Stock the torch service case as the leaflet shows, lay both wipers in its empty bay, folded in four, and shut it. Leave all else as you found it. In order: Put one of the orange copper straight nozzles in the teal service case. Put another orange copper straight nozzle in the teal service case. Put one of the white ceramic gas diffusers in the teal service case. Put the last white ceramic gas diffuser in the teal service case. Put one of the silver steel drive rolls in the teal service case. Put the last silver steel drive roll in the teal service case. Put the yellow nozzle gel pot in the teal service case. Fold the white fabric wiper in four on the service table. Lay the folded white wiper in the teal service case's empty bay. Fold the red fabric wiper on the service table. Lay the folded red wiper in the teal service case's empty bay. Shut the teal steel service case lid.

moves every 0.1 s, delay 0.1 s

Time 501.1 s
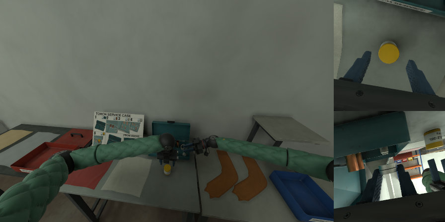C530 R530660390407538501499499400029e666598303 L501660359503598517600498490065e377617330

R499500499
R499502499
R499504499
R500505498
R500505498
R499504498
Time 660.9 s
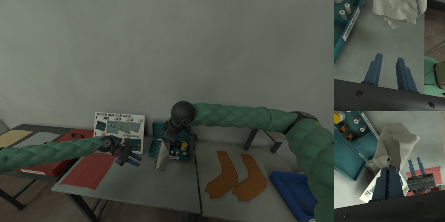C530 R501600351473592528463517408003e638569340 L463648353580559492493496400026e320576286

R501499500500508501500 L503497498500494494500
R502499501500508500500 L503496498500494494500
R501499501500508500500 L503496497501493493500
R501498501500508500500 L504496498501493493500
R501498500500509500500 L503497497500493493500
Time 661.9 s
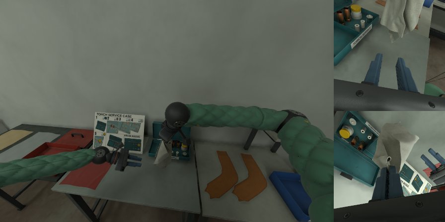C530 R501600353482592535438517424003e632569344 L465645352591538514516496401026e316583275

R501498500500509500500 L505496500501493494500
R501498501500508500500 L506496501502493494500
R501498501500508500500 L507497501502494494500
R501498500500509500500 L509496502502494494500
R501498500500509500500 L510496503502493495500
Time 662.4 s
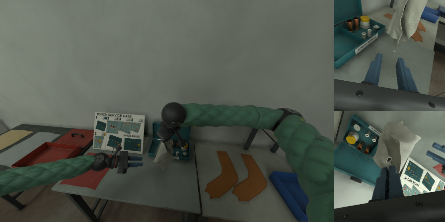C530 R501600353487592537428517433003e629568346 L467644353593529525527496404026e316588271

R501499501500508500500 L510496503503493495500
R502499501500508500500 L510495502503493494500
R502499500500509500500e494494504 L510496501503493494500
R501498500501509500500e494488504 L510496502503493494500
R501498500500508500500e495488503 L510497502502494495500
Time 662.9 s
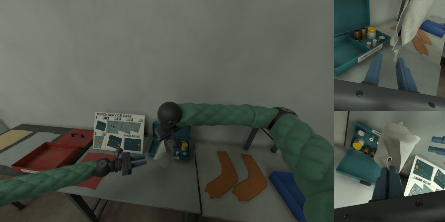C530 R501600354494592538417517447003e625566348 L472642356591517538539497408026e317597269

R501498500500507500500e496486503 L509497502502494495500
R502501499500506500500e497488502 L508499502502494495500e504519500
R502499500500506500500e497488502 L506498503502495496500e509527494
R502497501500506500500e497485501 L506494504502495496500
R501500499500505500500e497489501 L507500500501496496500e510530491
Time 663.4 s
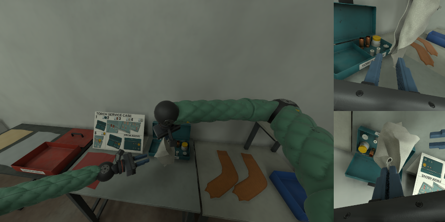C530 R502600355499592539411517458003e623558350 L475640358588508547548496412026e320607266

R501498499500503500500 L505497500502497497500
R501497499500503500500 L504498500501498498500
L502499500500498499500
L502497501
hold
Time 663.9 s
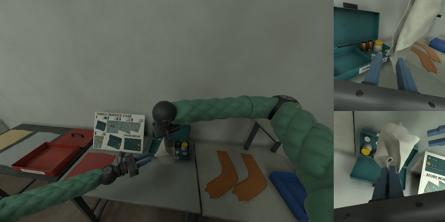C530 R502600355502592539408517464003e622555351 L477640359585503552552495415026e323616263

L502498499
hold
R501498499
hold
hold
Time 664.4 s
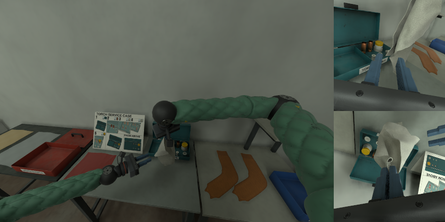C530 R502600355502592539408517464003e622555351 L477640359585503552553495415026e323616263

hold
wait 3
R500497499
R499495500
R498492502
R496488504
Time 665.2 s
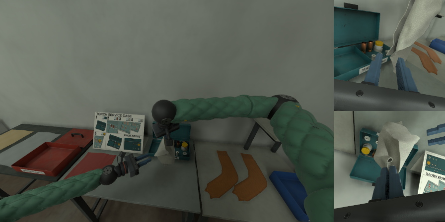C530 R501599356502592539408517464003e622554351 L477640359585503552553495415026e323616263

R494484506e494491503
R493481507e493478502
R492478507e492468501
R491478506
R491477507
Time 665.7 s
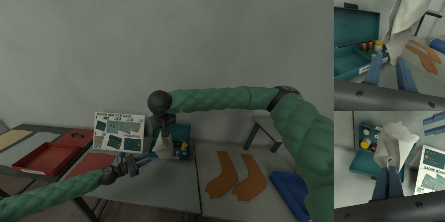C530 R497590359502592539408517464003e618545352 L477640359585503552553495415026e323616263

R493480506e492490502
R494482505
R496485504
R497490502
R498494500
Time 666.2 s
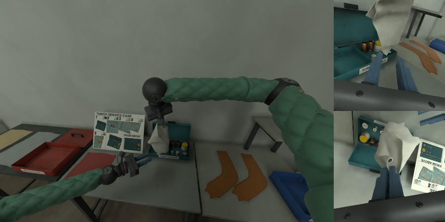C530 R493581363502592539408517464003e615538352 L477640359585503552553495415026e323615264

hold
R501498499
hold
hold
hold
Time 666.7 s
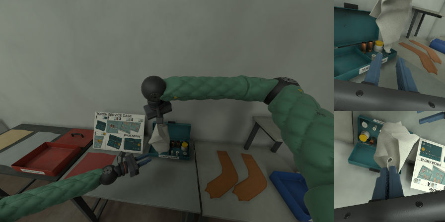C530 R493580363502592539408517464003e614537353 L477640359585503552553495415026e323615264

hold
hold
hold
hold
hold
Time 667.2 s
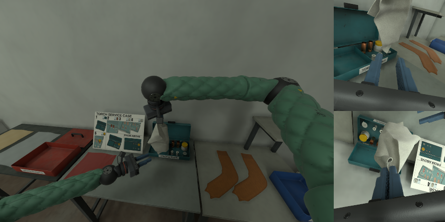C530 R493580363502592539408517464003e614537353 L477640359585503552553495415026e323615264

hold
hold
hold
hold
hold
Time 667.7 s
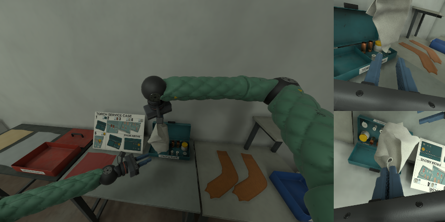C530 R493580363502592539408517464003e614537353 L477640359585503552553495415026e323615264

hold
hold
hold
hold
hold
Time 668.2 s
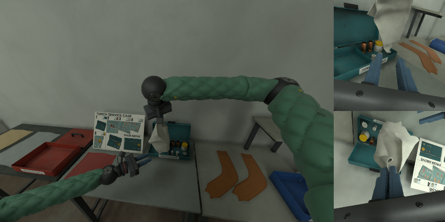C530 R493580363502592539408517464003e614537353 L477640359585503552553495415026e323615264

hold
hold
hold
hold
hold
